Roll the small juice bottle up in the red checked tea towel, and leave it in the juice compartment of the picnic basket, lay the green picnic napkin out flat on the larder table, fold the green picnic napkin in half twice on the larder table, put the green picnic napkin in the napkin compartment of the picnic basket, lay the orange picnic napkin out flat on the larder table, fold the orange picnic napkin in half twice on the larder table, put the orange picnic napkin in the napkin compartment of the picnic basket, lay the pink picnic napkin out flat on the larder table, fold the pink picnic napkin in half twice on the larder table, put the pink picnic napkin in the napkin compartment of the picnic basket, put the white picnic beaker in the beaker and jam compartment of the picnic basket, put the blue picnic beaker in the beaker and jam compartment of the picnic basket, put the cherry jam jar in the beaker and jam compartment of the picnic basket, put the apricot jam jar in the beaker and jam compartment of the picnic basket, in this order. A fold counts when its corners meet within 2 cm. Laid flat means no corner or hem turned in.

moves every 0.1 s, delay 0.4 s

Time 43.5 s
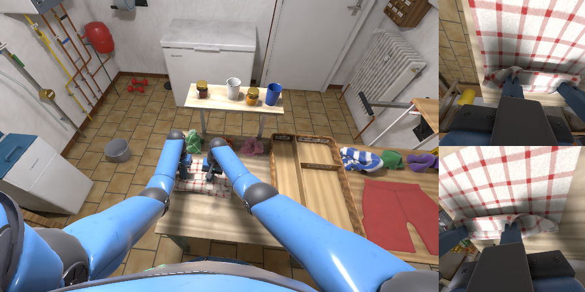C553 R488714360481597484598518489002e529626302 L458714363505595469599491489003e450637305 E506554

R501504509504501499500 L501504509502500500500
R500504508504501500500 L501504508502500500500
R501503506 L501504506502500500500
R501502504502500500500 L501502504
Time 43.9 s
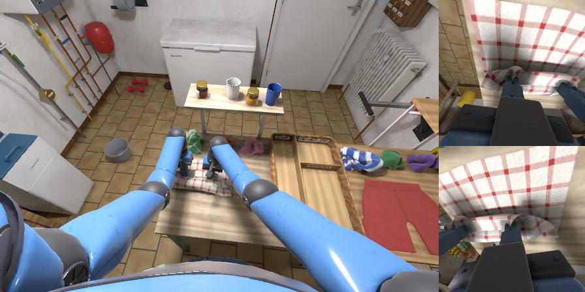C553 R489716364481598489598517489002e528624304 L458715367505595471599491489003e451635308 E506554

R500501503 L501501502
L501501501
hold
hold
